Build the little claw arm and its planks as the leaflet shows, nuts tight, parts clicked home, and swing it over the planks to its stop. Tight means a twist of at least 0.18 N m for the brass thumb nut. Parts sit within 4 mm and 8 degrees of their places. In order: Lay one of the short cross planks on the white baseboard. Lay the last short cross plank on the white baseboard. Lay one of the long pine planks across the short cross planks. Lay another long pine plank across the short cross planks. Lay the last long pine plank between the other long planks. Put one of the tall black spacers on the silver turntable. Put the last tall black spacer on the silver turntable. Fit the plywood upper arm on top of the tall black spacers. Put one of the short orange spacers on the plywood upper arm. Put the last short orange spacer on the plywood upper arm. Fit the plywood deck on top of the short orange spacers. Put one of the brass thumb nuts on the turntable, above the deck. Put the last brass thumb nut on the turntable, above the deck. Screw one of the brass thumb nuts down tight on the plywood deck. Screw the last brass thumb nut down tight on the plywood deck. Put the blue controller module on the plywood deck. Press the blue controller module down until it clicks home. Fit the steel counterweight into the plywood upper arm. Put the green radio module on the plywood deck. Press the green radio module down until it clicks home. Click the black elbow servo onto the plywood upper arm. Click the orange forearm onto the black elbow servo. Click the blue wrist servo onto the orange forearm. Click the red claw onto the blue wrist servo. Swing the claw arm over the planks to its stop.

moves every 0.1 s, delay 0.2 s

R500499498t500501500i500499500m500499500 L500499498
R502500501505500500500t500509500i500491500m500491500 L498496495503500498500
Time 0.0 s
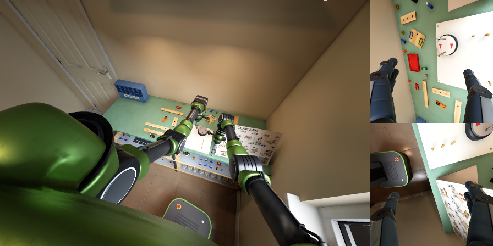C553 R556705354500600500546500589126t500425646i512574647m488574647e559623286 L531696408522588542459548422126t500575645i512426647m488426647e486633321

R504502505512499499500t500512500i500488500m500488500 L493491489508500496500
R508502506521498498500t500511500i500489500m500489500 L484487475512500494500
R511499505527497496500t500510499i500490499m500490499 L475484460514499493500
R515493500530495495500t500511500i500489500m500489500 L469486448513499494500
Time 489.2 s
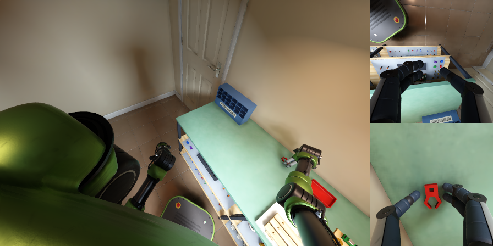C553 R679709325500600500411500455044t500469646i512530647m488530647e602631260 L473683328506597525453481586032t500526645i512476646m488476646e432646226

R499501499t500504500i500496500m500496500
Rt500505500i500495500m500495500
Rt500505500
Rt500505500i500495500m500495500
Rt500505500i500495500m500495500
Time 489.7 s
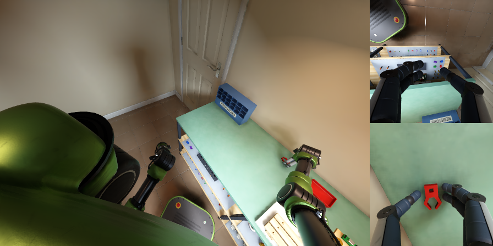C553 R679709325500600500411500455038t500472646i512527647m488528647e603631260 L473683328506597525453481586032t500526645i512476646m488476646e433646227

Rt500505500i500495500m500495500
Rt500505500i500495500m500495500
Rt500505500i500495500m500495500
Rt500505500i500495500m500495500
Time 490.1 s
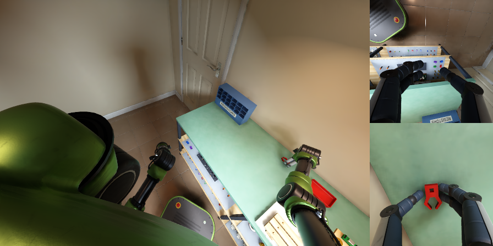C553 R679709325500600500411500455028t500477646i512521647m488523647e603631260 L473683328506597525453481586032t500526645i512476646m488476646e433646227

Rt500501500i500495500m500495500
Rt500508497i500495498m500495498
R498502498t500523489i500484493m500484493
Rt500536479i500474487m500474487
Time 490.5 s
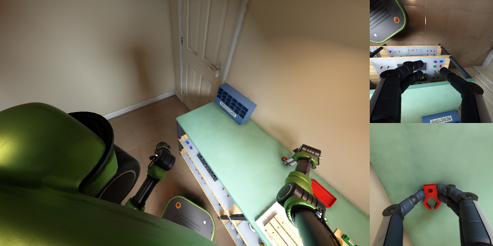C553 R679709325500600500411501455023t500478646i512518647m488519647e603631260 L473683328506597525453481586032t500526645i512476646m488476646e433646227

Rt500537477i500471485m500471486
Rt500529483i500473487m500474488
Rt500529483
Rt500530482i500475488m500475488
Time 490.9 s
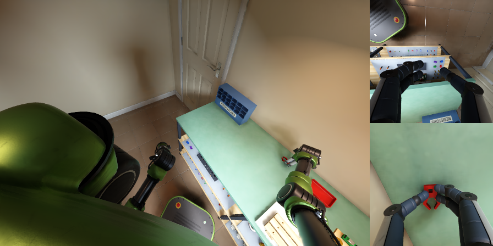C553 R680709325501600500411501455011t500486642i512514644m488515645e603631260 L473683328506597525453481586032t500526645i512476646m488476646e433646227

Rm500474487
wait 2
R494488499500500500500
R488472499
R478457499500499499500
R468452497
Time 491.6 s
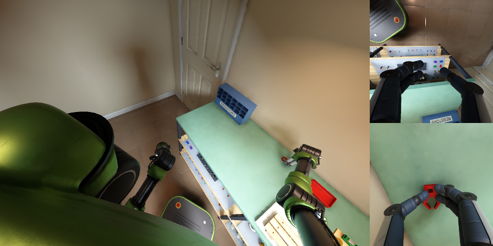C553 R678706325500600500411500455011t500486642i512514645m488515645e600633258 L473683328506597525453481586032t500526645i512476646m488476646e432646226

R460452496500498500500
R457453496
R456455496499498501500
R455456496499498501500
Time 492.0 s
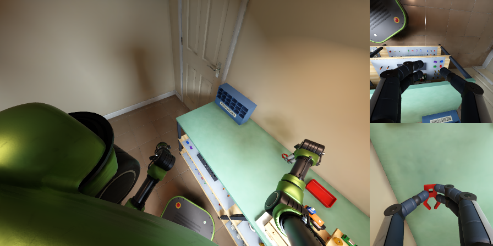C553 R667689324502600500411502454011t500487642i512514645m488515645e591642253 L473683328506597525453481586032t500526645i512476646m488476646e433646227

R455456496499497501500
R455456496
R454456496499498501500
R456457495499498501500
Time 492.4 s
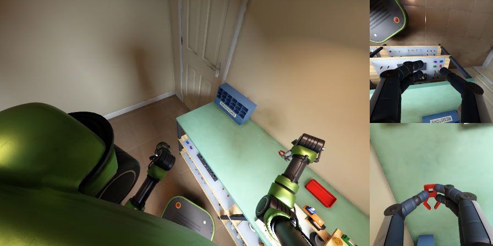C553 R652675323502600500413501451011t500487642i512514645m488515645e584646250 L473683328506597525453481586032t500526645i512476646m488476646e433646226

R461462496
R469470497
R481482498
hold
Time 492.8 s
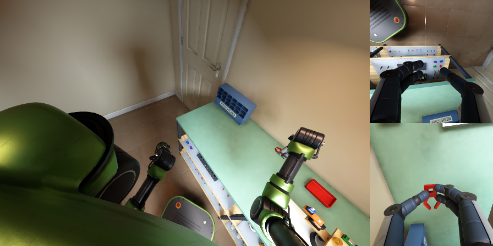C553 R640663321501600500413501450011t500487642i512514645m488515645e580647250 L473683328506597525453481586032t500526645i512476646m488476646e433646227

hold
R499499499
hold
hold
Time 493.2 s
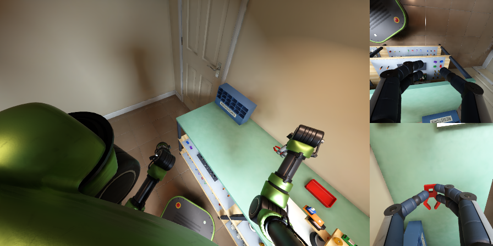C553 R636660321501600499413500450011t500486642i512514645m488515645e579647251 L473683328506597525453481586032t500526645i512476646m488476646e433646227

B495496500
B485489500
B474481500
B465474500
B458469500
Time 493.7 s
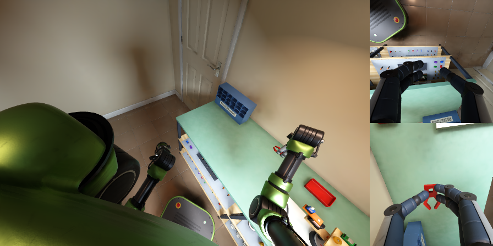C553 R636660320501600498413500450011t500486642i512514645m488515645e580647246 L473683327507597524453481586032t500526645i512476646m488476646e433645221

B452464500
B448462499
B447461499
B449462500
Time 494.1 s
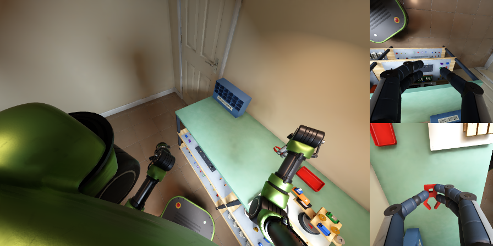C553 R636659321501600499413500450011t500486642i512514645m488515645e580647247 L473683328507597525453481586032t500526645i512476646m488476646e433645223

B452464500
B457469500
B465475500
B475482500
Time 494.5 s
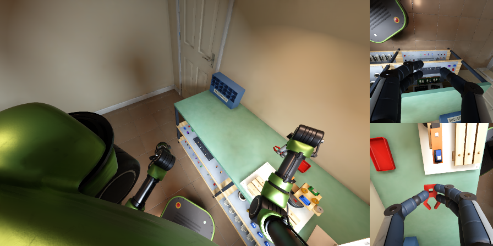C553 R636659322501600499413500450011t500486642i512514645m488515645e579647249 L473683329506597525453480586032t500526645i512476646m488476646e433646225

B485489500
hold
hold
hold
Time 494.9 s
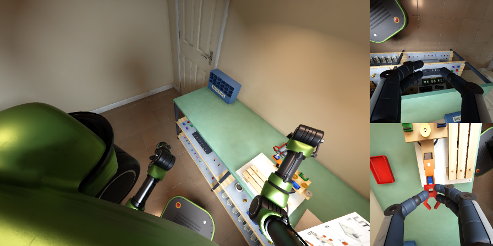C552 R636659322501600500413500450011t500486642i512514645m488515645e579647253 L473683329506596526453480586032t500526645i512476646m488476646e433646228

hold
hold
hold
hold
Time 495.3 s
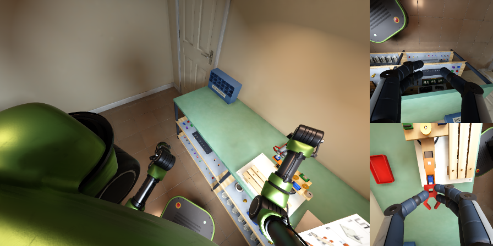C553 R636660321501600499413500450011t500486642i512514645m488515645e579647250 L473683328506597525453481586032t500526645i512476646m488476646e433646226

hold
hold
hold
hold
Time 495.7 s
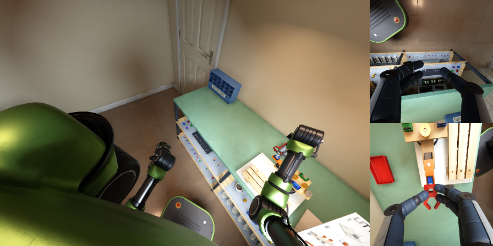C553 R636659321501600499413500450011t500486642i512514645m488515645e579647251 L473683328506597525453481586032t500526645i512476646m488476646e433646227

hold
R499503500499499500500
R499507502498498501500
R499510503
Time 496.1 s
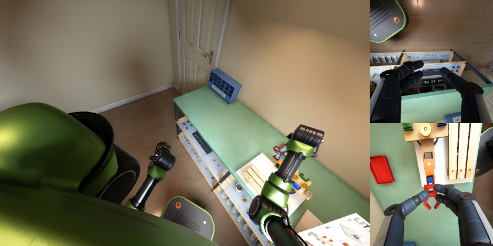C553 R636659321501600499413500450011t500486642i512514645m488515645e579647251 L473683328506597525453481586032t500526645i512476646m488476646e433646227

R500510502
R499509500
R499507499
hold
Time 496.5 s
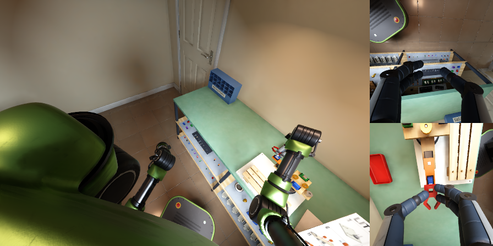C553 R636663322500600497414498448011t500486642i512514645m488515645e579647251 L473683328506597525453481586032t500526645i512476646m488476646e433646226

hold
R500500499
hold
hold
hold
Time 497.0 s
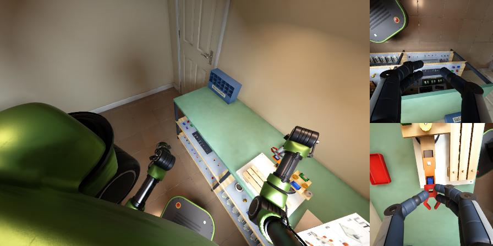C553 R636665322500600497414498448011t500486642i512514645m488515645e578647250 L473683328506597525453481586032t500526645i512476646m488476646e433646226

hold
R499500499
R499502499499500500500
R499504499
R500505500
R500505500
R499505499
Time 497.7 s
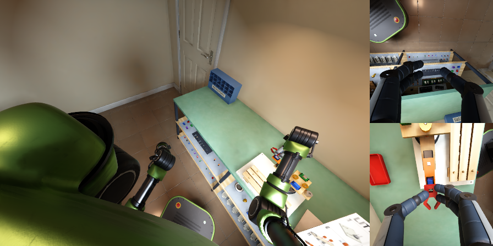C553 R636666322500600496414498448011t500486642i512514645m488515645e578647250 L473683328506597525453481586032t500526645i512476646m488476646e433646227

R499505499
R499505499
R500504499
hold
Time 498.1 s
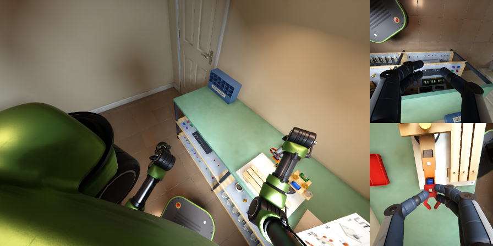C553 R636668322500600496414498448011t500486642i512514645m488515645e578648250 L473683328506597525453481586032t500526645i512476646m488476646e433646227

hold
hold
hold
hold
R499505499
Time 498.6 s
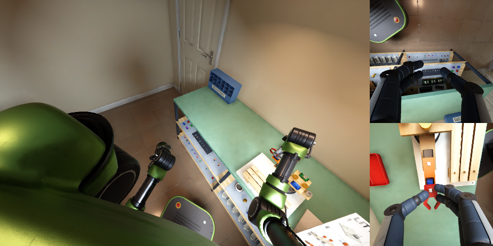C553 R636668322500600496414498448011t500486642i512514645m488515645e578648250 L473683329506597525453481586032t500526645i512476646m488476646e433646227

R499507499
R499509499
R500512499
R500514499
R500516499
hold
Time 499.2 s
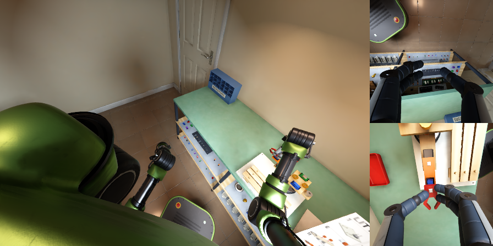C553 R637668323500600497414499448011t500486642i512514645m488515645e579648250 L473683329507597525453481586032t500526645i512476646m488476646e434646227

R502501500500500500500
R501501500499500501500
hold
hold
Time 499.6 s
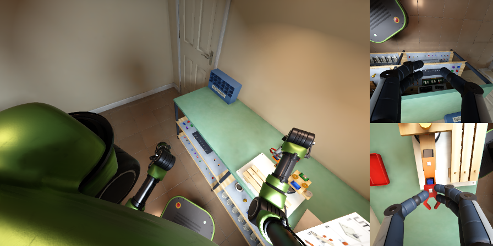C553 R637668323500600496414498448011t500487642i512514645m488516645e579648250 L473683329507597525453481586032t500526645i512476646m488476646e433646227

hold
hold
R500500499
hold
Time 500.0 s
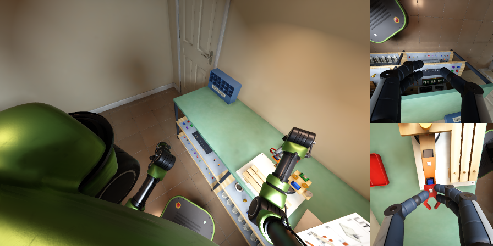C553 R636668323500600496414498448011t500487642i512514645m488516645e578648250 L473683329506597525453481586032t500526645i512476646m488476646e433646227

hold
hold
R500499499
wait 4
Rt500527484i500477488m500477489
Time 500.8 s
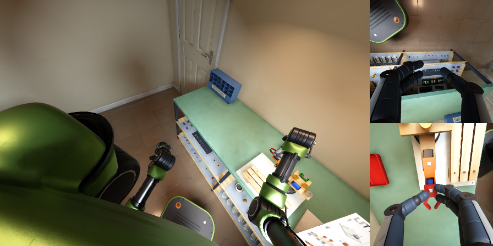C553 R636668322499600496414498448011t500487642i512514645m488516645e578648250 L473683328506597525453481586032t500526645i512476646m488476646e433646227

Rt500508496i500495497m500494497
Rt500481503i500518501m500517501
Rt500470503i500529501m500527501
Rt500466503i500530501m500531501
R499500499t500480501i500518500m500518500
Rt500493500i500506500m500506500
Rt500500501
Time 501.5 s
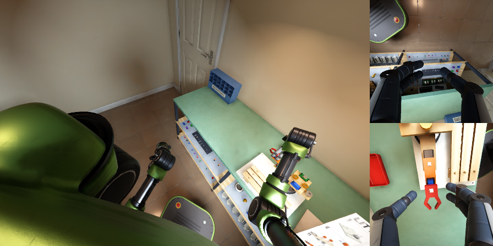C553 R636668322500600496414498448065t500458645i512540646m488541646e578648250 L473683328506597525453481586032t500526645i512476646m488476646e433646227

R493500495501501500500t500501500
R481503488503503500500
R470505481504504500500
R465505478503505500500
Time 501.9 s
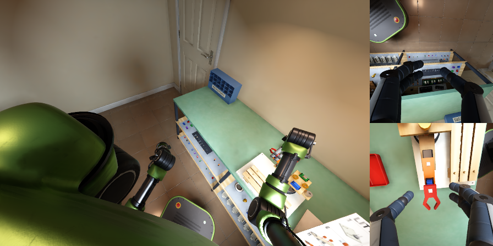C553 R634668321500600497414498449070t500456646i512543647m488543646e576649248 L473683328506597525453481586032t500526645i512476646m488476646e433646226

R467504478502505500500
R469503478501505500500t500501500
R471503477500505500500
R473501476500506500500
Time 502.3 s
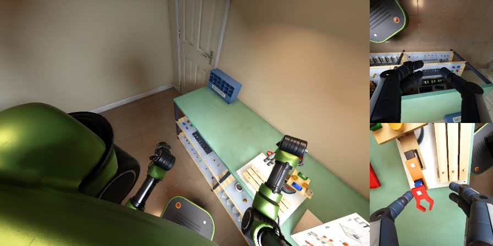C553 R623670314500600501411500454071t500455645i512543647m488543646e569653239 L473683328506597525453481586032t500526645i512476646m488476646e433646227

R475501474499506501500
R477500472499506501500
R478500471500505501500
R480499471500505500500
